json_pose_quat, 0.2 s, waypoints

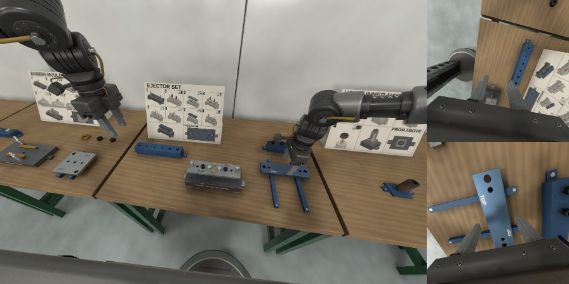R 519 -283 69, 0 0 -100, 100 -5 0, 75. L 453 345 284, 0 0 -100, 100 -6 0, 40. Base. Camera 130 7 579, 69 6 -72, 9 -100 0
{"right": {"position": [0.519, -0.283, 0.069], "rotation": [0.000, 0.725, 0.689, -0.001], "gripper": 0.075}, "left": {"position": [0.453, 0.345, 0.284], "rotation": [0.000, -0.727, -0.687, 0.002], "gripper": 0.040}, "base": [0.000, 0.000, 0.000]}

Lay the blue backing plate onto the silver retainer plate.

{"right": {"position": [0.519, -0.283, 0.057], "gripper": 0.071}, "left": {"rotation": [0.001, -0.727, -0.687, 0.002]}}
